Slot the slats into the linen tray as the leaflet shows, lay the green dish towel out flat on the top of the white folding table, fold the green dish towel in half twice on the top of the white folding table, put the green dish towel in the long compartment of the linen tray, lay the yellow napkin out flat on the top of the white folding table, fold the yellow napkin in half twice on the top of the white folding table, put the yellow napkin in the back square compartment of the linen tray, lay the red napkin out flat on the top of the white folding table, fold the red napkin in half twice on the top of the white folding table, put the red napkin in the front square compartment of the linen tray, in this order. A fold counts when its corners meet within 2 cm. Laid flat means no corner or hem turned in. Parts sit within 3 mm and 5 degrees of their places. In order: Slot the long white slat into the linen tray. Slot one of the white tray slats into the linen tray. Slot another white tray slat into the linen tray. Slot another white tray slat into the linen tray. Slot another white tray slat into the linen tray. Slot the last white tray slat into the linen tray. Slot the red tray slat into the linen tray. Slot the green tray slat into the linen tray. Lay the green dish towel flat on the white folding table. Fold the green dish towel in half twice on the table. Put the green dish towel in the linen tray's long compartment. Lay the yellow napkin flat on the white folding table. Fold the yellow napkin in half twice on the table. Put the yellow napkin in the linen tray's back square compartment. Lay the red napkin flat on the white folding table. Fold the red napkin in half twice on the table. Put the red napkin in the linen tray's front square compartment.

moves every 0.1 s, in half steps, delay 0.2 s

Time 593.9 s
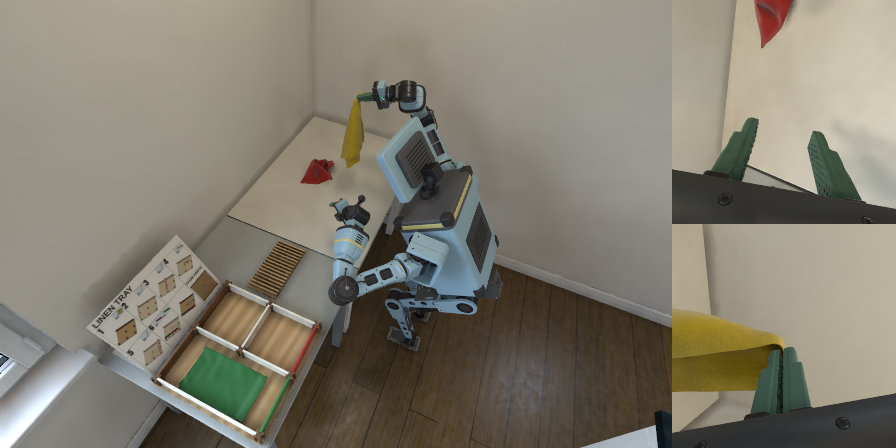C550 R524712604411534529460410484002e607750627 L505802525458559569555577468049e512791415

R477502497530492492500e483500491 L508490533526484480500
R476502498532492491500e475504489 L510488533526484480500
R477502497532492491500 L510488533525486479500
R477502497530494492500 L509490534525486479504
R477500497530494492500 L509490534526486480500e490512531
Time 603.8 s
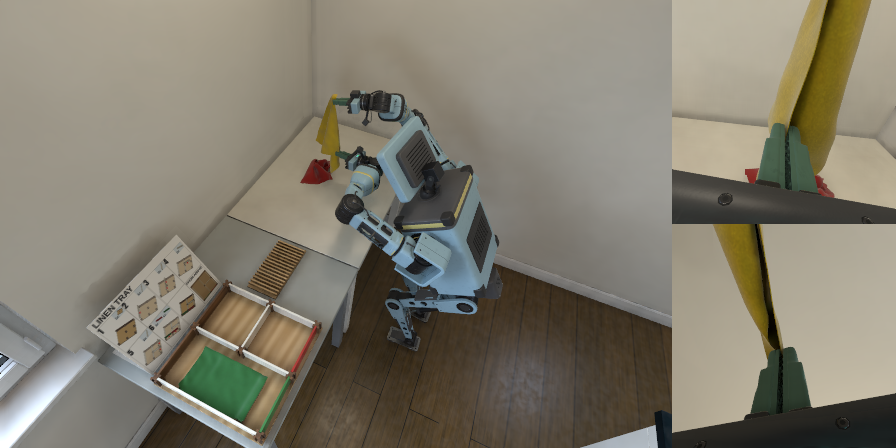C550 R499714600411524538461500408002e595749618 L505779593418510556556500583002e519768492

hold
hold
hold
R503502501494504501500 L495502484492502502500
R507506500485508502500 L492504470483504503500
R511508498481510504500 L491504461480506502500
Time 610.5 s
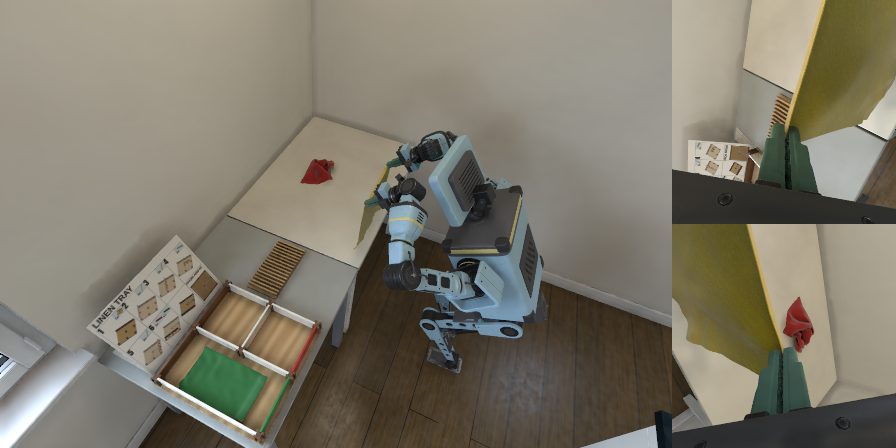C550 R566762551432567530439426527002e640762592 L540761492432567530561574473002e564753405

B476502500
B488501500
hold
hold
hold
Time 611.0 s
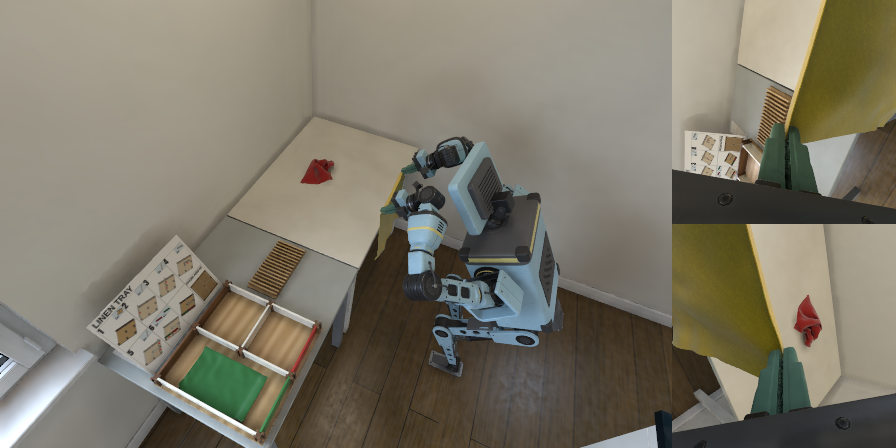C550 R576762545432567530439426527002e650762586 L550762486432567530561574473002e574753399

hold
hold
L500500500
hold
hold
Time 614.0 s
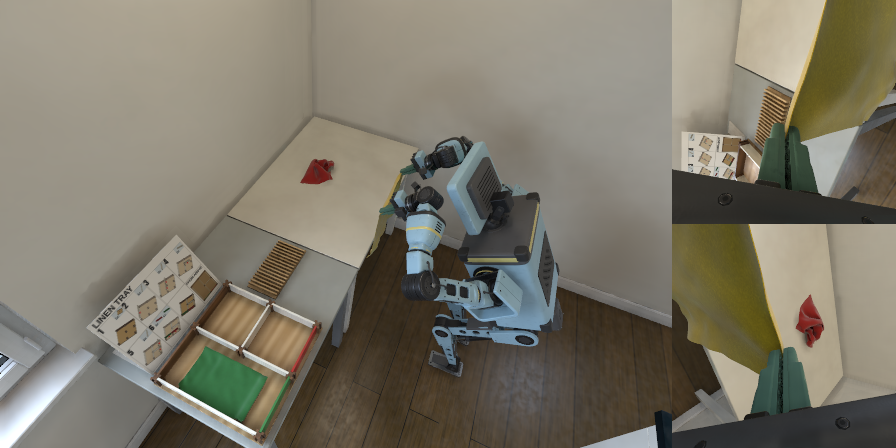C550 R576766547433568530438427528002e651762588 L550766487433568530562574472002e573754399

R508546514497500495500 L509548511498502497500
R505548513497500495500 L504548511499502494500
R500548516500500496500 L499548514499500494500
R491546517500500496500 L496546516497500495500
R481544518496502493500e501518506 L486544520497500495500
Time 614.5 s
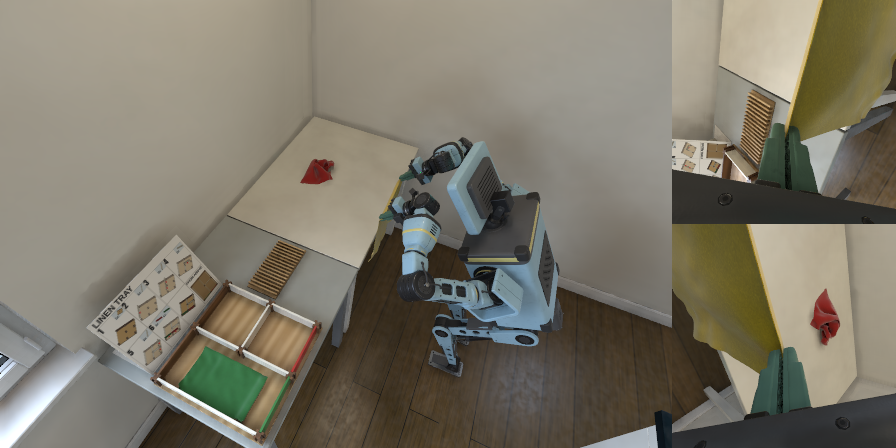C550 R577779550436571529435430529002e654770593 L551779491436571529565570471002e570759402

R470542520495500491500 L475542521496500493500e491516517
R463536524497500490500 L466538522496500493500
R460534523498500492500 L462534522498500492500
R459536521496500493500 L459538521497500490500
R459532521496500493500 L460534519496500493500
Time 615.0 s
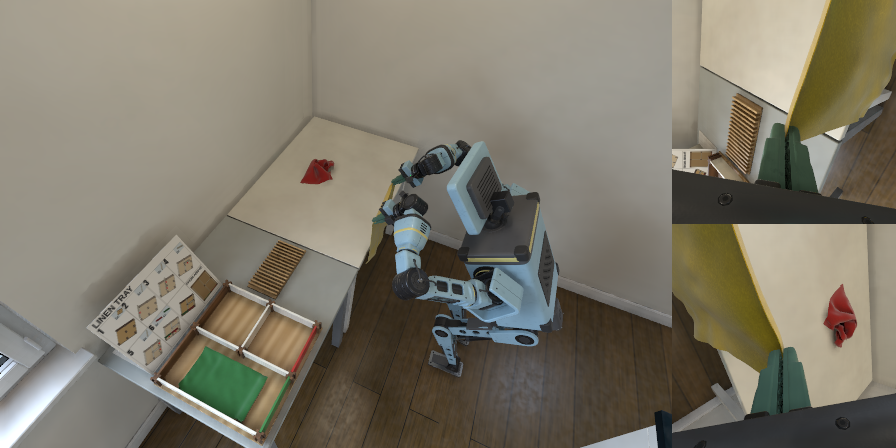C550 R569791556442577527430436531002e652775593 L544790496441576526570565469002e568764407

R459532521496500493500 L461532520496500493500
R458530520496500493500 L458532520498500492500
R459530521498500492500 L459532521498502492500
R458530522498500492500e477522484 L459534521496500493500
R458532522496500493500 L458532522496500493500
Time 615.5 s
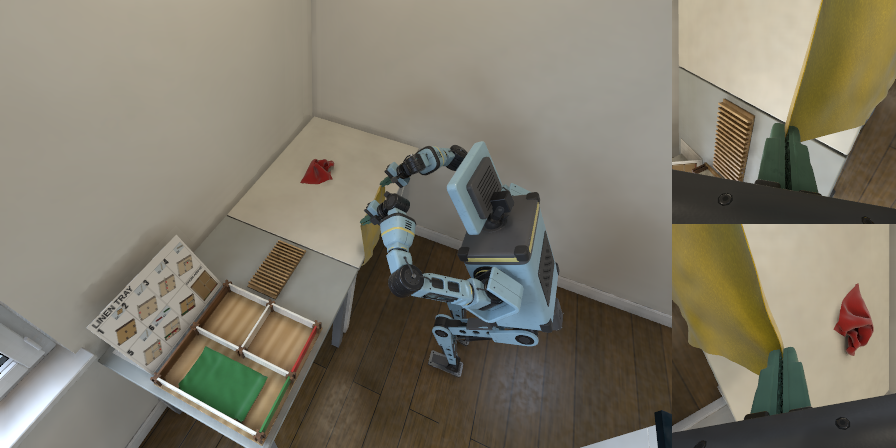C550 R557799562448582524425443533002e647779590 L532799502448582524574558466002e566770413

R457534521496500493500 L459532524498500492500
R457532521496500493500 L459530521498500492500
R459532521496500493500 L460530519496500493500
R459530521498500492500 L460530519496500493500
R459532521498500492500 L458530520498500492500
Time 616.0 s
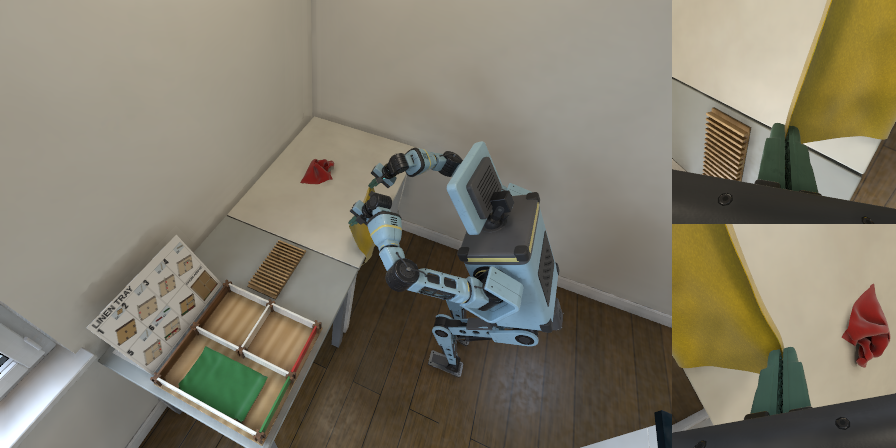C550 R545808568454586520421450535002e639784584 L520808508454586521579550464002e565774423

R458532522496500493500 L458530520498500492500
R459530524496500493500 L461530520496500493500
R465526520499500494500 L467526519497500495500
R473522513500500496500 L474522515498500497500
R485512506 L486512508499500498500
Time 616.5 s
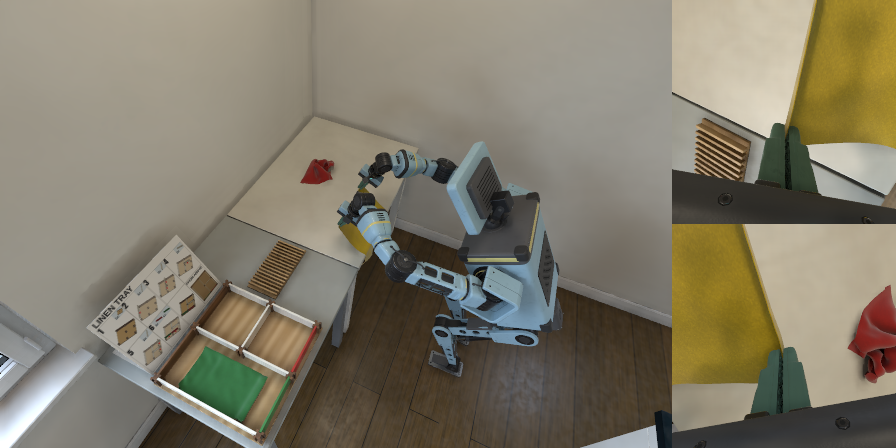C550 R534817574461590517417457537002e630785572 L510817513461590518582543463002e566779435

R495502503
L501498502
hold
hold
hold
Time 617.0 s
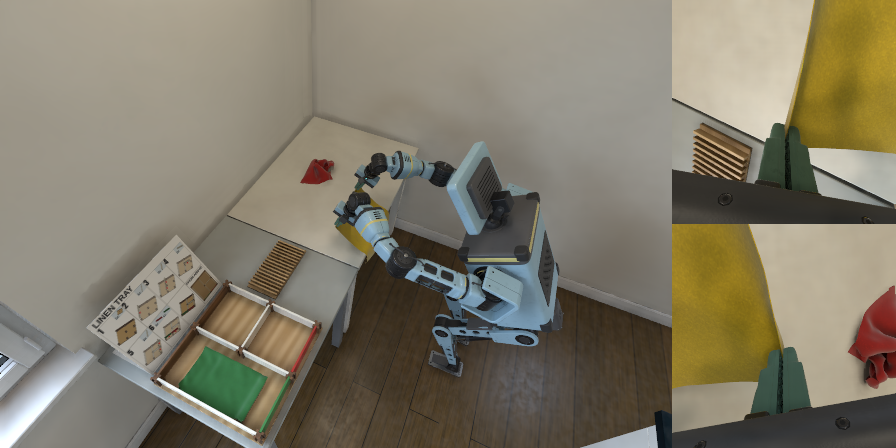C550 R532819575462591517417458537002e629785569 L508818514461591518583542463002e567780438

hold
hold
hold
hold
hold
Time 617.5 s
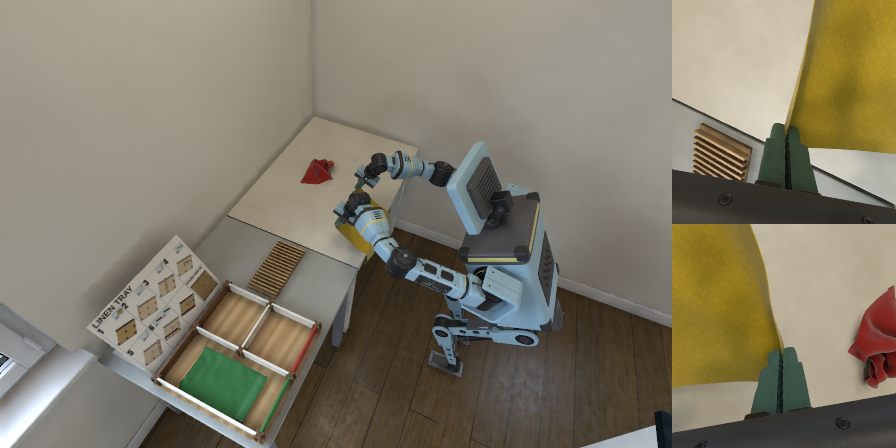C550 R532819575462591518417458537002e629785569 L508818514461591518583542463002e567780438

hold
hold
hold
hold
hold
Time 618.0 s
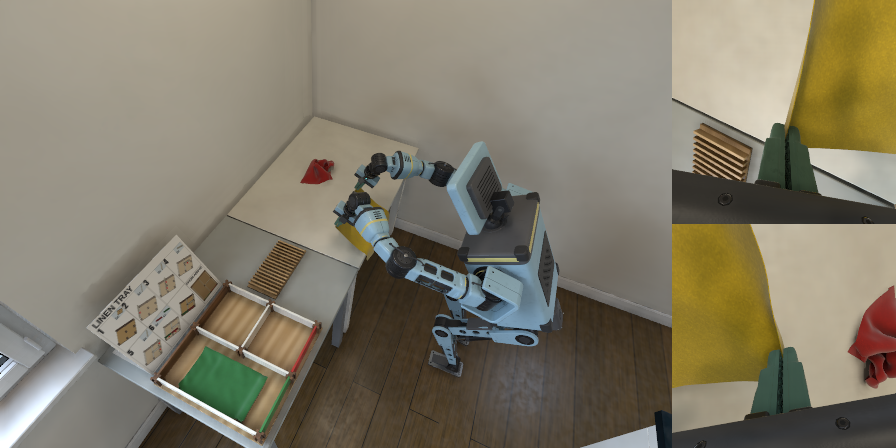C550 R532819575462591518417458537002e629785569 L508818514461591518583542463002e567780438

hold
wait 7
R502500499
R503500498 L502500499 B501500500
R504500500 L503500498 B503500500
R505502497 L505500497 B504500500
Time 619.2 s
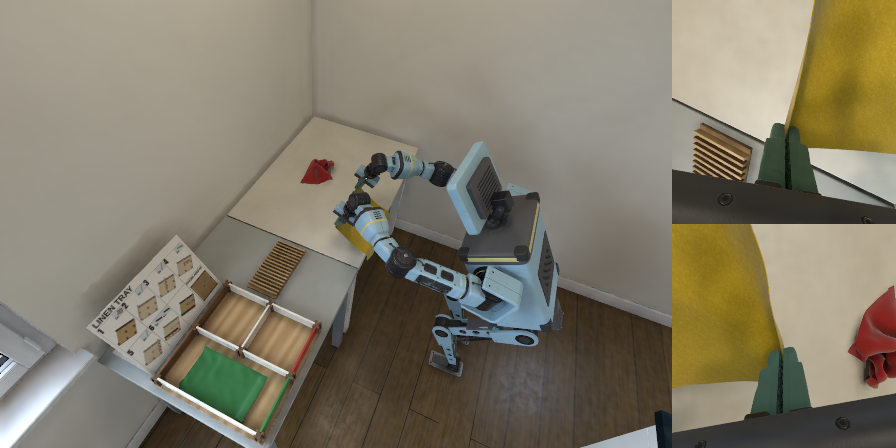C550 R532818575462591518417458537002e629785570 L508818514461591518583542463002e566780438

R507502496 L507500496 B504500500
R510500497 L509500495 B505500500
R511498496 L510498494 B506500500
R510500494 L510500494 B507500500
R512502493 L512502493 B508500500
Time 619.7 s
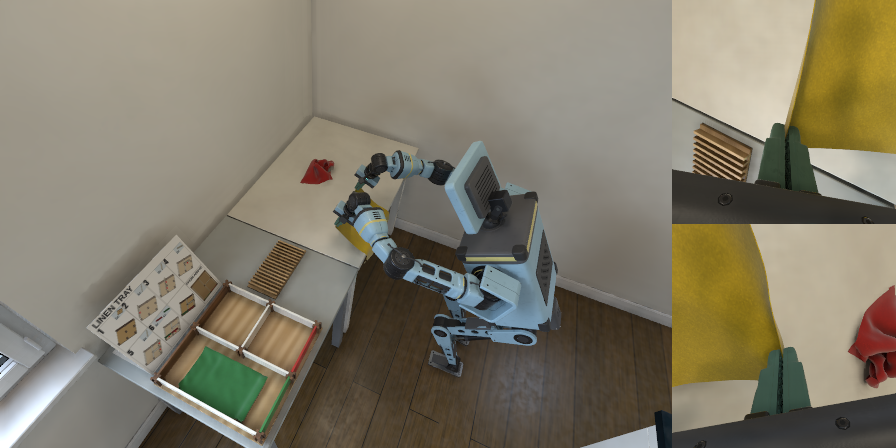C550 R532818575461591518417458537002e628786574 L508818514461591518582543463002e563779437

R515502494 L516500491 B508500500
R517500493 L518500492 B509500500
R518500492e513496518 L518500492 B510500500
R519500489 L517500490 B511500500
R521500488 L520500491499500498500 B512500500
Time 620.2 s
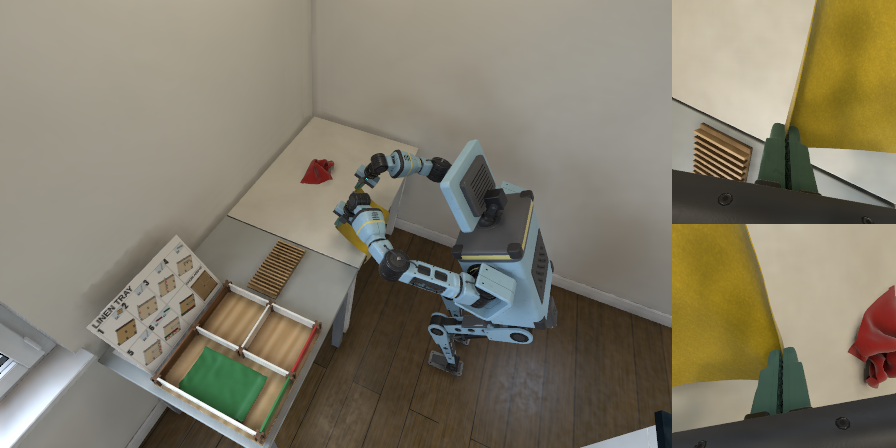C550 R532818575461591518417458537002e627787581 L508818514461590518582543463002e558779434

R522500490 L523500489 B513500500
R522502490 L523502489e500492479 B513500500
R523500489 L523502489 B513500500
R527500487 L525500488 B514500500
R527500487 L527500487 B515500500
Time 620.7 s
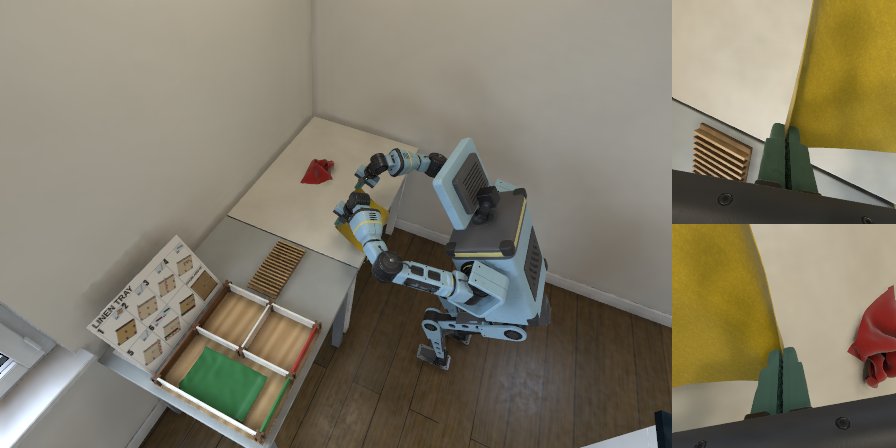C550 R532819575461591518417458537002e625787589 L508818515462591517583542463002e551778432

R525500488 L524500486 B515500500
R527500487 L526500485 B515500500
R529500486 L529500486 B516500500
R529500486 L529500486 B516500500
R529502486 L529500486 B517500499
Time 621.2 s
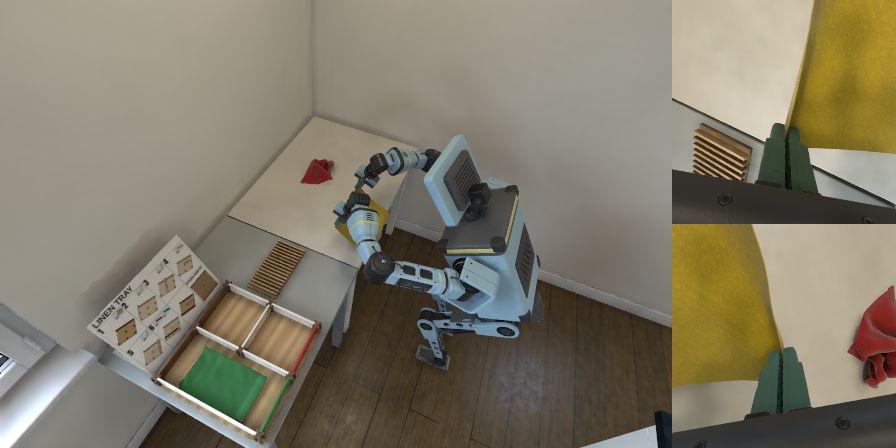C550 R532818575461590518417457537002e621788597 L508818514462591517583542463002e543778430

R529500486 L529500486 B517500499
R529500486 L530500487 B517500500
R530502485 L530500485 B517500500
R530500485 L530500485 B517500500
R529500486 L529500486 B517500500
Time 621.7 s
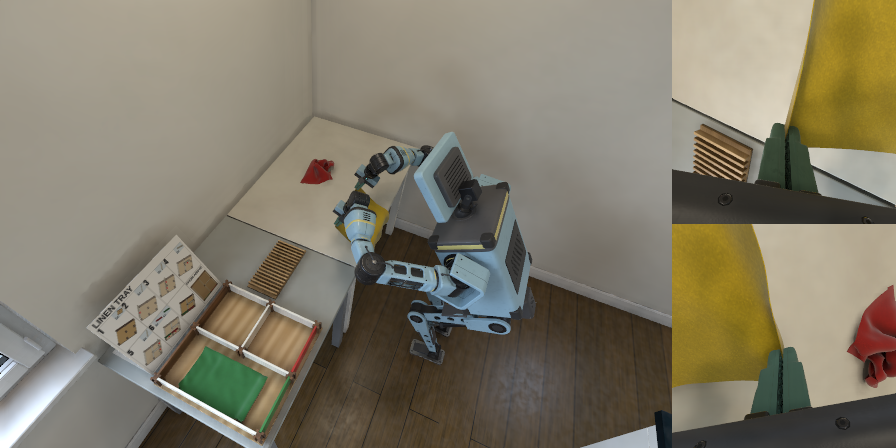C550 R532819575461591518417457537002e617789605 L508818515462591517583542463002e534777429

R529500486e513496511 L529500486 B517500500
R530500485 L530500485 B516500500
R530500485 L530500485e503492485 B516500500
R529500486 L529500486 B516500500
R527500487 L527500487 B516500500
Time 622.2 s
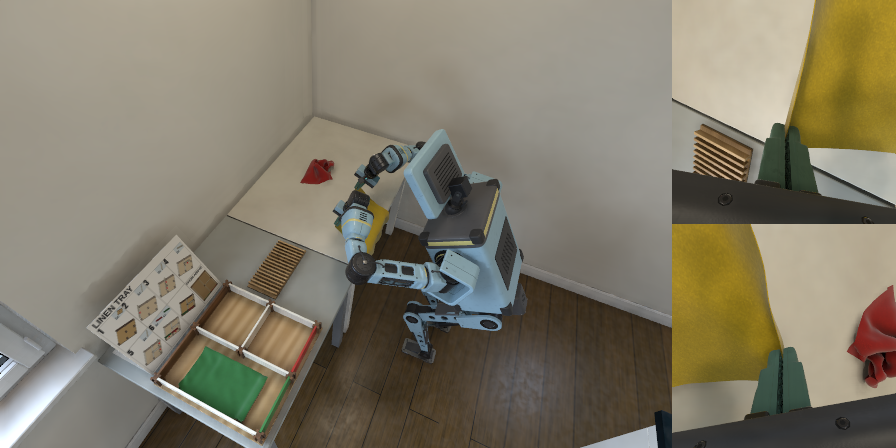C550 R532819575461591518417457537002e612789612 L508818515462591517583542462002e526776428

R527498487 L527500487 B516500500
R527500487 L527500487 B515500500
R525500488e511494507 L525500488 B515500500
R525502488 L525500488 B514500500
R522502487 L524502486 B514500500
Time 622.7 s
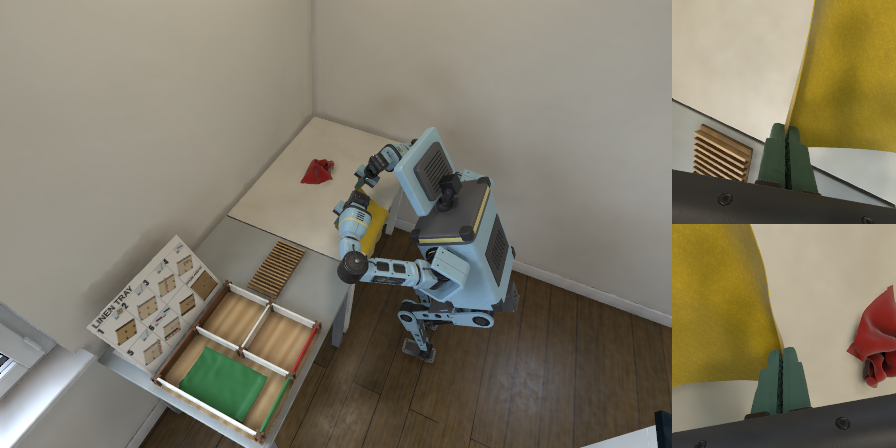C550 R532818575461591518417458537002e606789618 L507818515462591517583542462002e519775429

R522502487 L522502487 B513500500
R523498489 L522498490 B512500500
R522500490 L522498490 B512500500
R520500491 L520500491 B511500500
R517500490 L517502490 B510500500
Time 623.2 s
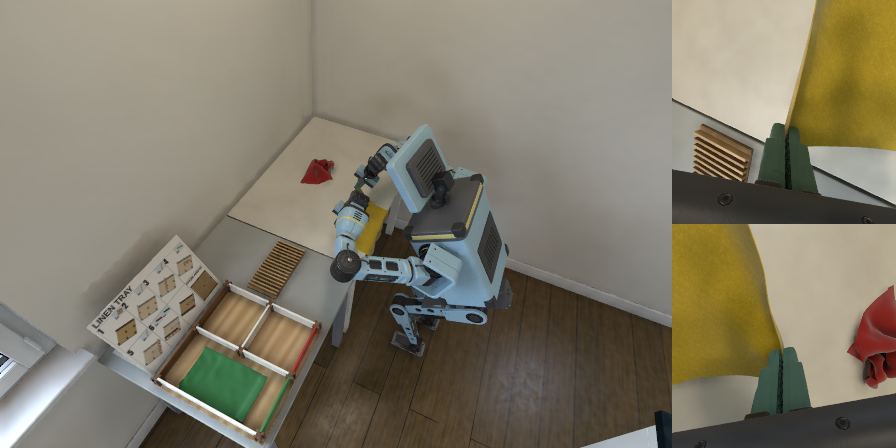C550 R532819575461591518417458537002e602789622 L507818515462591517583542463002e513775430

R516500491 L516500491 B510500500
R517500493 L517498493 B509500500
R513500495 L513500495 B508500500
R512500493 L513500495 B507500500
R510500494 L510500494 B506500500
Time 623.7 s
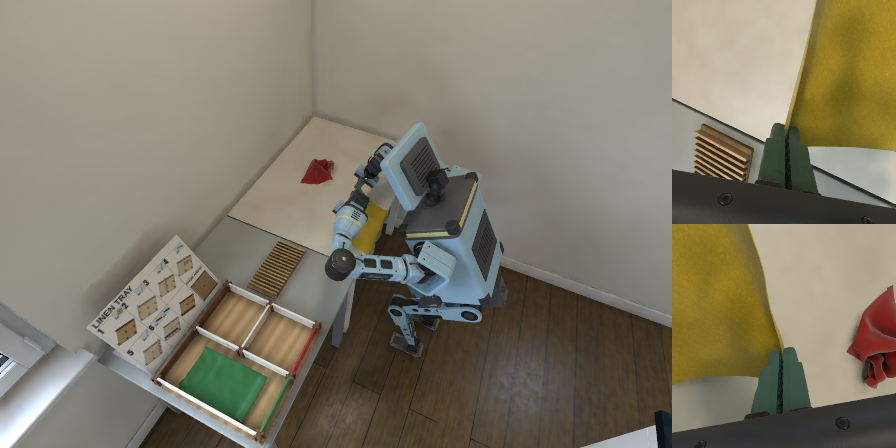C550 R532819576461591518417458537002e598789625 L507818515462591517583542462002e508775431

R510500497 L509500495 B505500500
R508500498 L507500496 B504500500
R505500497 L505500497 B503500500
R503500498 L503500498 B502500500
R503500498 L503500498
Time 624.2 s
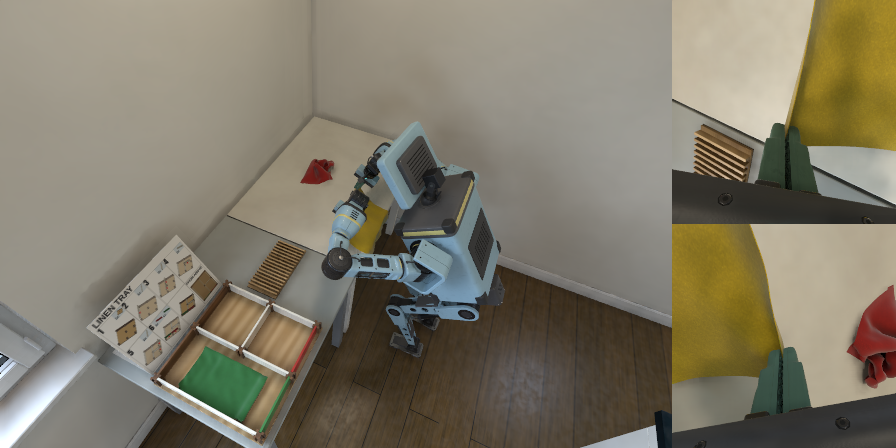C550 R532819576462591518417458537002e596789626 L507818515462591517583542462002e506775432

hold
hold
hold
hold
R488508507497500495500 L488508507497500495500
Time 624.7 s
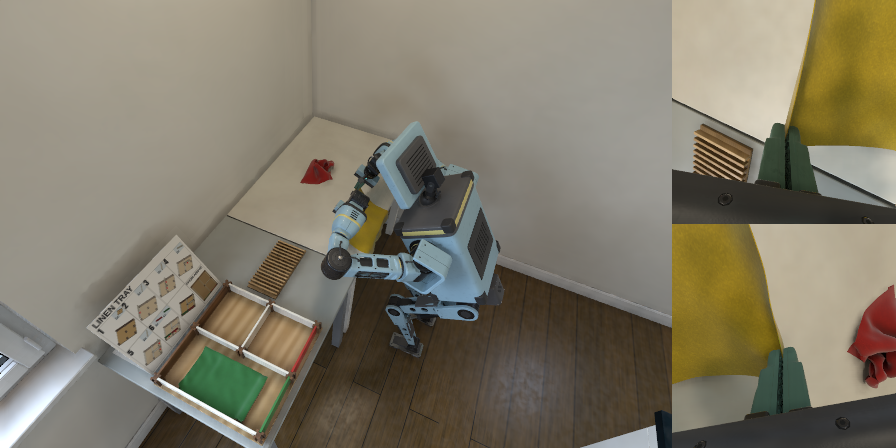C550 R532819575462591518417458537002e596789626 L507818515462591517583542462002e506775432

R475516512496500489500 L475518512496500489500
R467522515494500485500 L467522515494500485500
R465522516493500483500 L465522516493500483500
R466522517493500483500 L466522517494500485500
R465520516491500484500 L466522517494500485500
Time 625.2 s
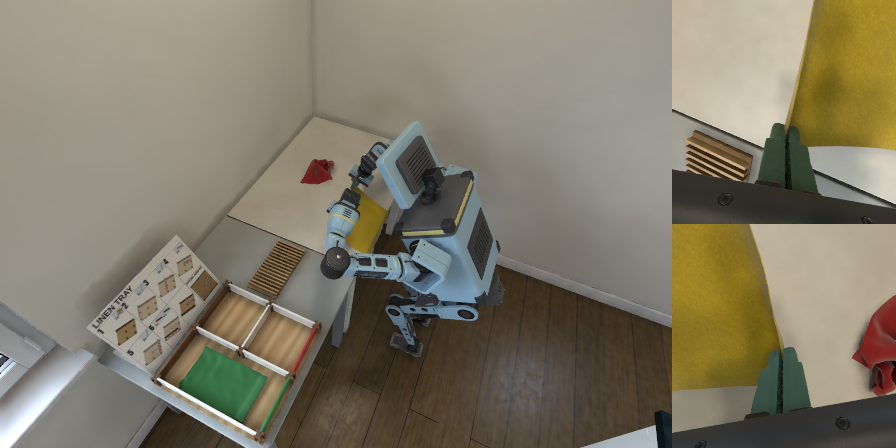C550 R525823578472595513413469539002e593791624 L501822518472595513587531461002e505778435

R465520516492500486500 L466522517494500485500
R466520517494500485500 L465522516494500485500
R466522517494500485500 L465522516493500483500
R468522516494500485500 L466522517491500484500
R470522515494500485500 L470522515492500486500
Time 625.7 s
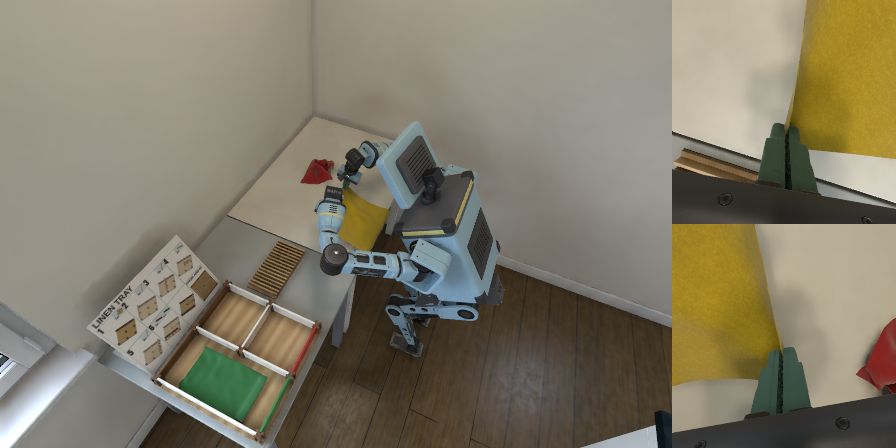C550 R516829583486599506410485540002e586794619 L491828522487599507590515459002e504782442

R471522514493500488500 L473522513496500489500
R475522512494500490500 L475522512496500489500
R477520511496500489500 L477520511494500490500
R477520511496500489500 L477520511494500490500
R478520510497500490500 L477522511496500489500
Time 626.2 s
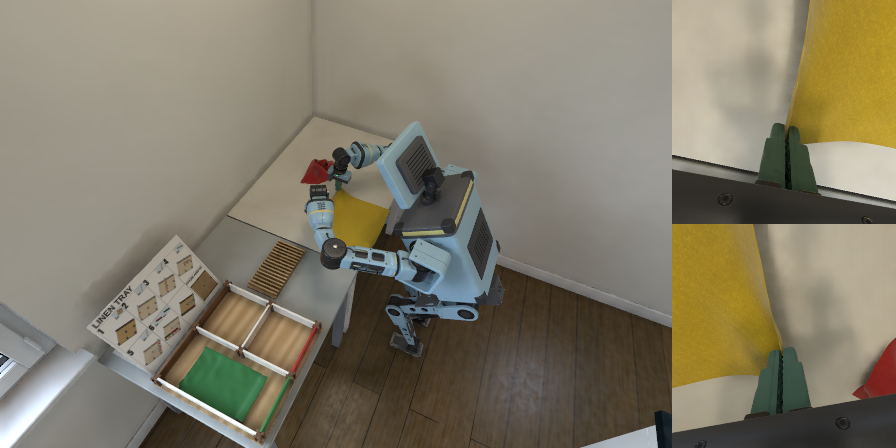C550 R508835587500600500409499541002e579795612 L483834526499600500591501459002e504786452

R478522510497500490500 L478522513497500490500
R478522513495500491500 L479518512495500491500
R478520513495500491500 L479518512494500490500
R478520513496500489500 L479520512496500489500
R478518510497500490500 L478522510495500491500
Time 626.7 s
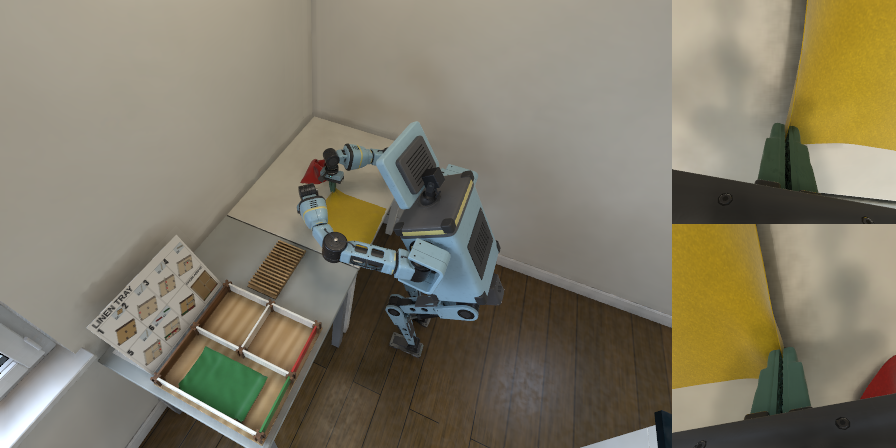C550 R502841590510599495409511540002e572796603 L477840530510599496591489459002e505789462

R482516508498500492500 L480518509496500493500
R490510506 L488510507497500495500
R497504502499500498500
hold
hold
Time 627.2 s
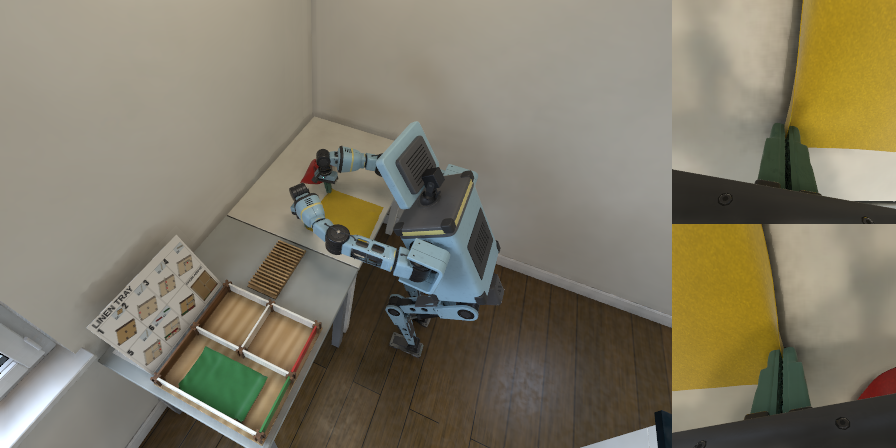C550 R498844592516598493410518540002e566795592 L473844532516598493590482459002e508791472

hold
R500500500
R498500501500500500507 L500500500500500500515
R495500503 L497500502500500500507
R490502503502500503511 L492502502502500503509
R490502506505500509500 L489502504505500509500
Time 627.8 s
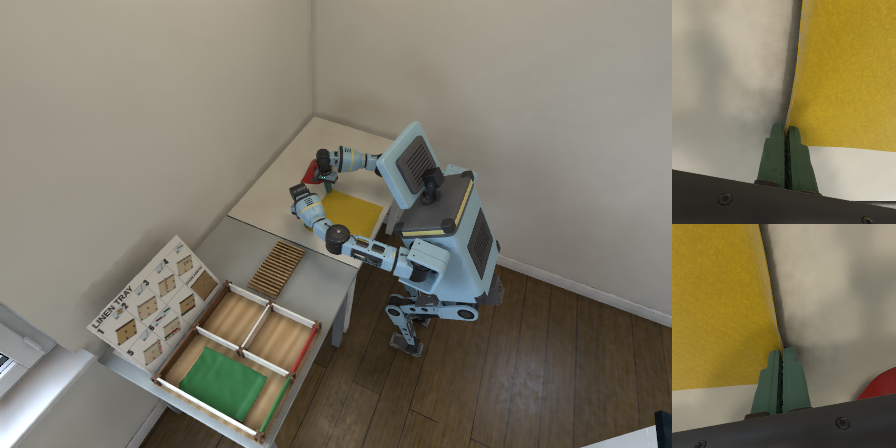C550 R498844592516598493410518540008e566795591 L473844532516598493590482460015e508791472

R488502507507500512510 L487502505505500513513
R487502505506502515500 L486502508506500515500
R487500505505502513506 L486498508507500512506
R489494504 L487494505
R492482502 L492484502
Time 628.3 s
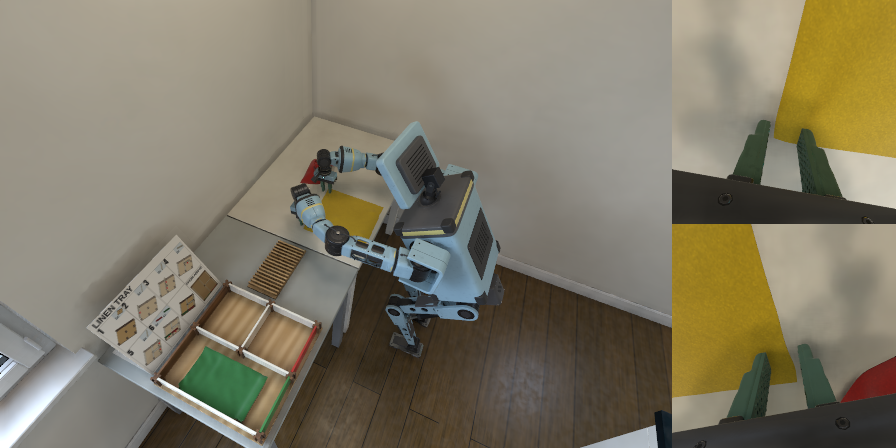C550 R495845593506600497409507541033e568796596 L470844533506600497591493459033e507791469

R497470499 L498470501
R503460498 L504460500
R509456495e507474512 L510458497
R511466496500500500505 L509468495498500501505
R506484499 L503484498
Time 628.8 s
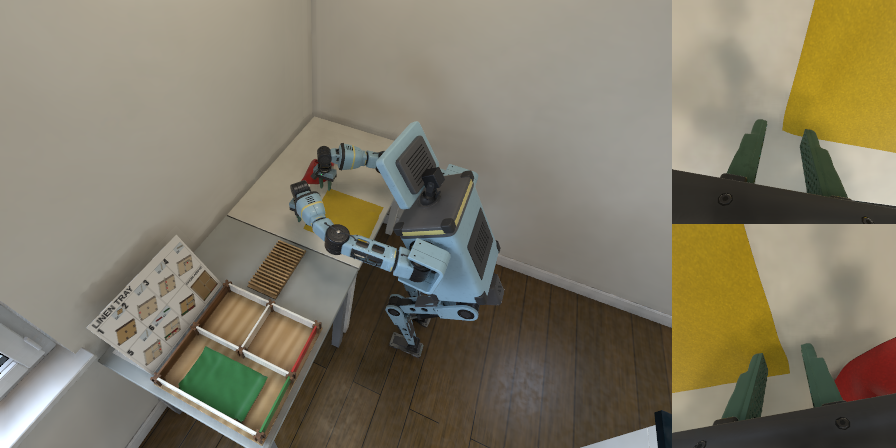C550 R494837594505600498409505541034e568791596 L469837534505600498591495459034e507787469

R500498500500500500497
hold
L500500500500500500505
L500500500500500500505
hold
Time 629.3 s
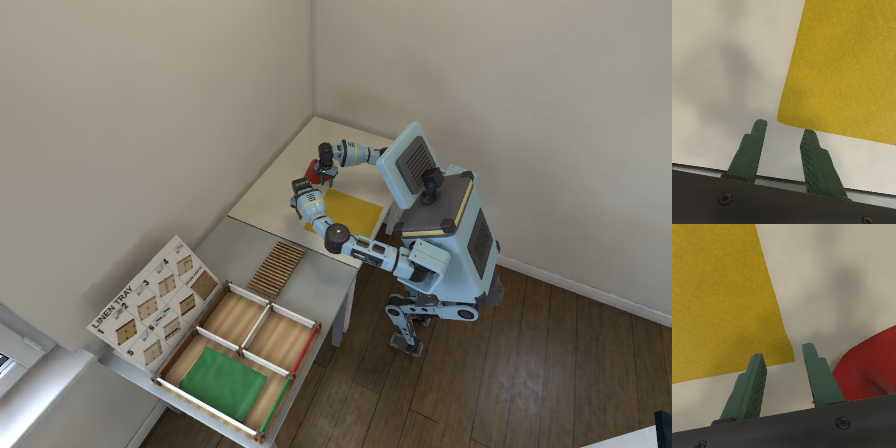C550 R495834593505600498409505541036e569790597 L470834533504600498591495459034e507786469

L500500500500500500497
hold
hold
B496500500
B485499500
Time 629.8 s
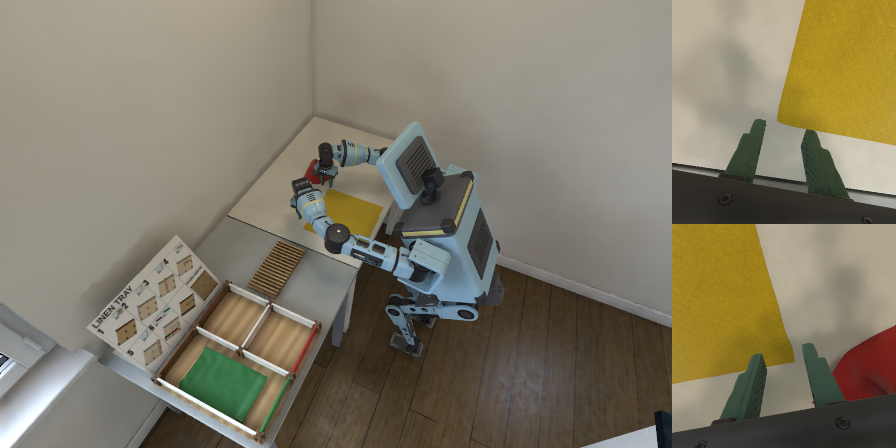C550 R495834593505600498409505541036e569790597 L470834533504600498591495459036e507786468

B470498500
B457496500
B448496500
B445496501
B447496501
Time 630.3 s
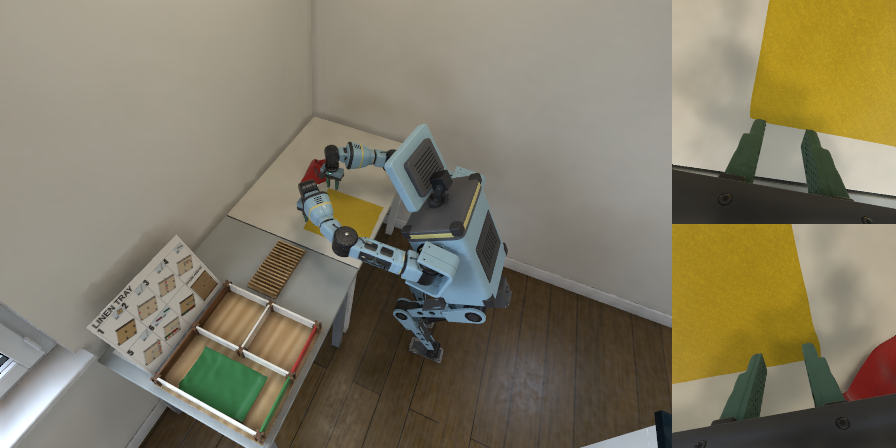C550 R508834588505600498409505541036e585790590 L483834528505600498591495459036e524786462

B455496500
L498502501 B466497500
B481499500
hold
hold
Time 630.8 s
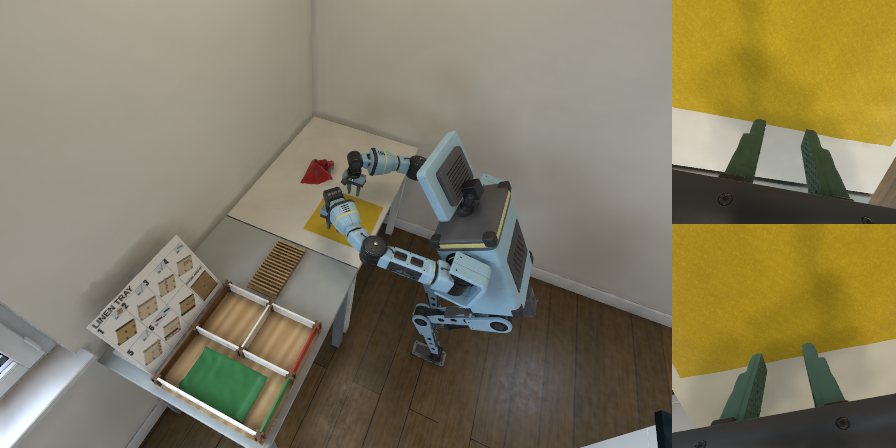C550 R532834578504600498409505541036e606790582 L507833518504600498591495459036e544786453

hold
hold
hold
hold
hold
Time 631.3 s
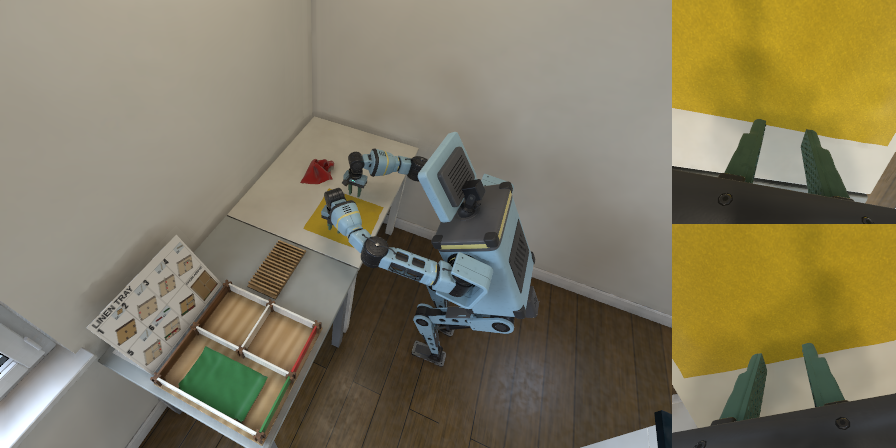C550 R531834578505600498409505541036e605790582 L506834518504600498591495459036e544786454

hold
hold
R514504496 L513504495
R530510492501500502500 L529510490501500502500
R545516490 L543514486
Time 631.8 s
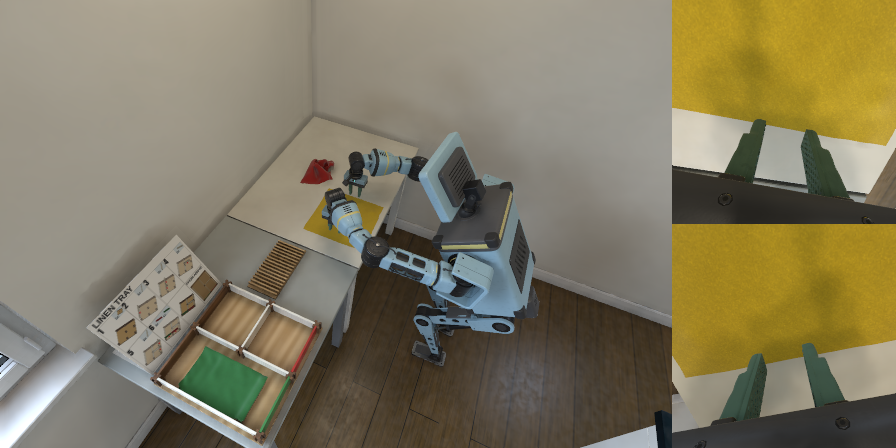C550 R532835578505600498409505541036e606790584 L508834518504600498591495459036e543786452

R554518485501500502500 L553518483502500503500
R556522481502500503500 L558522480502500503500
R553522480 L559522477501500502500
R545520483499500503500 L552518481501500502500
R538516485e527510526 L541516487
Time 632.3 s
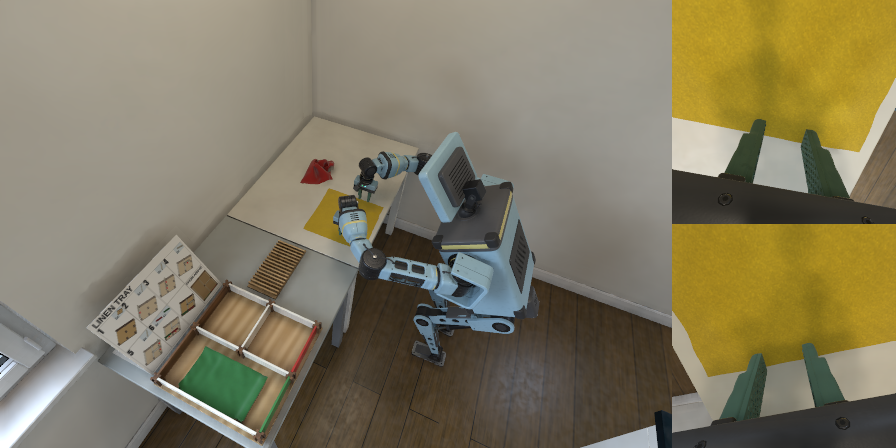C550 R546840574502600500409501541036e617797599 L522839513501600499591499459036e541788439

R527516491 L527516491
R516516495500500500500 L517516493500500500500
R509516495 L510516497
R505516497 L504516500
R503516498 L502516499
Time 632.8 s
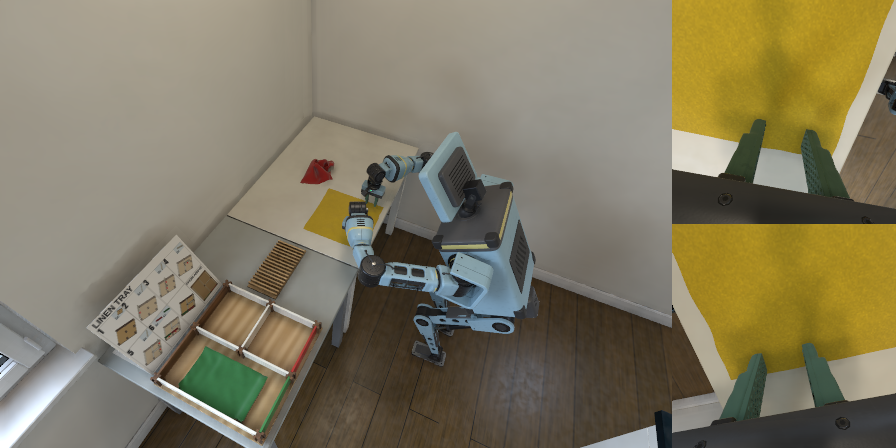C550 R553844571500600500409500541036e622800603 L529844511500600500591500459036e540790434

R503516498 L503516498
R505508497 L505510497
R510502497 L507504496
R518502494 L513500495
R524502490 L518500492
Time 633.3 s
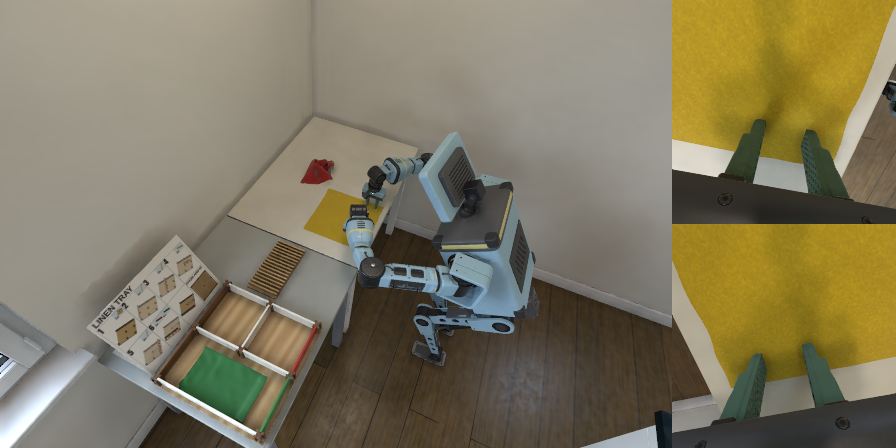C550 R555847570500600500409500541036e623802604 L530847510500600500591500459036e540792434

R529502486 L523500489
R530502485 L526500489
R530502485 L524500490
R528500488 L522500490
R521500492 L517500493
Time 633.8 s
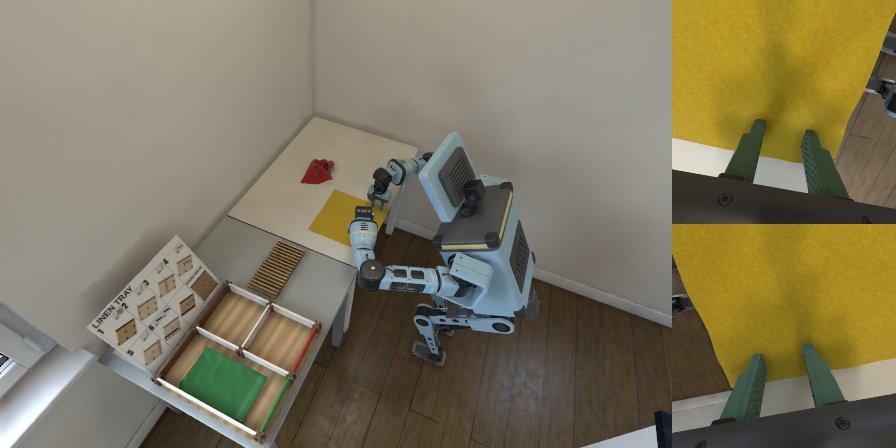C550 R562847567500600500409500541036e627803607 L537847507500600500591500459036e540792430

R512500493 L511500496
R505500497
L502502499
hold
hold
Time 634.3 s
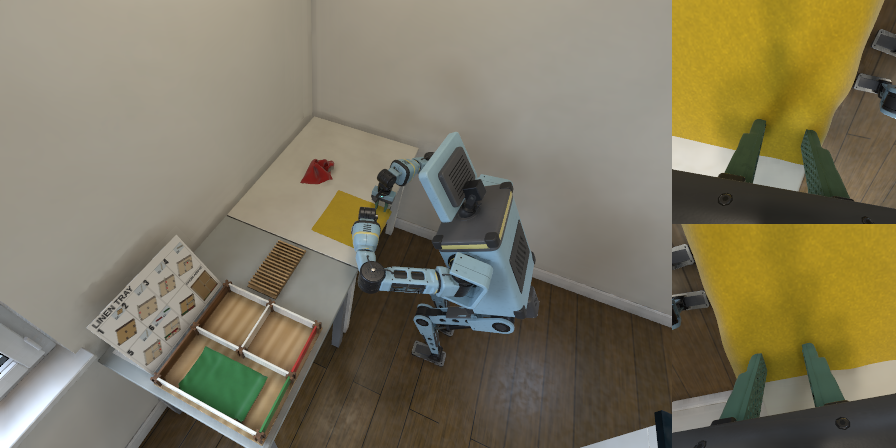C550 R565847566500600500409500541036e628803608 L539847506500600500591500459036e540792429

hold
hold
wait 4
R504488500504500507503e507488508 L503490498504500507504
R508478498506500515508 L506478494508500514500e501480481
R514476496510500522500 L510476489509500520500
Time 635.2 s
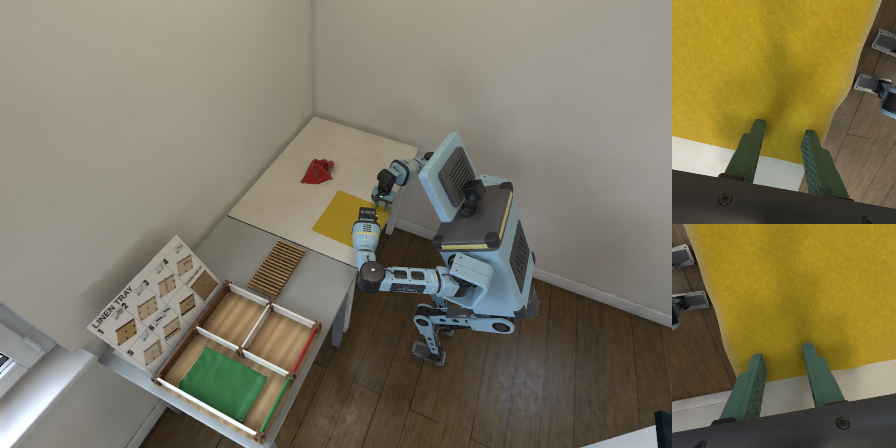C550 R566846566498600501409498541038e629802609 L540846506498600501591502459039e540792428

R520482495512500525506 L514484487511500523500
R525492492512500528500 L516492488512500525500
R529496490513500530506 L516492488512500528504
R532498491515500530500 L518496487513500530500
R532502491515500530505 L518500487513500530500
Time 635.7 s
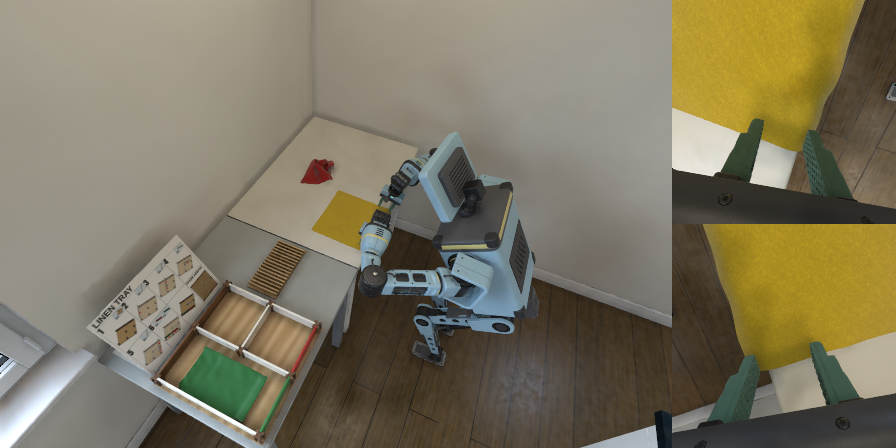C550 R571842564473596512413471539056e637801614 L543842503475596511588527460044e540788422

R524512493512500528500 L515504486513500530500
R515522498512500525503 L512508488513500530503
R505530501510500522500 L511514491514500529500
R499532503508500518500 L508518493514500529500
R492526507507500517500 L502522496511500526500e499518510
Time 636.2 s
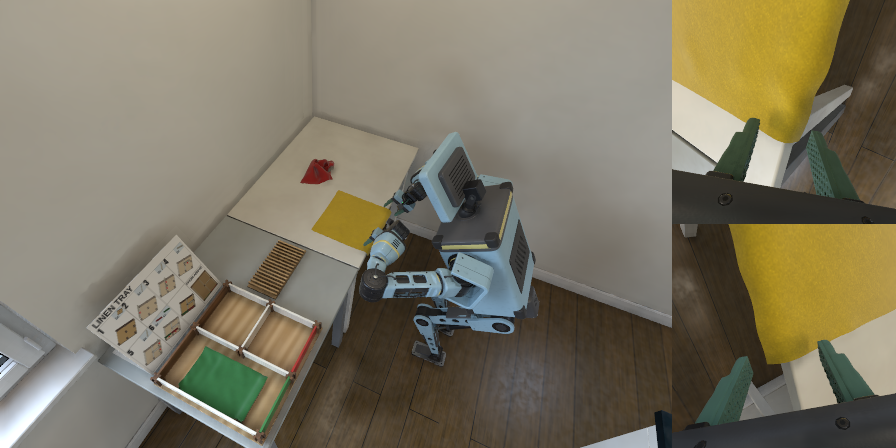C550 R577846563450583523424445534064e643806617 L547844500449583523576556466047e541790419

R486518508505500513500 L498524501511500523500
R484512509505500509500 L491520505509500520500
R482506508503500505504 L487514505507500517504
R480500509503500505500 L483504507505500513500
R482498508503500505497 L484500509503500510497
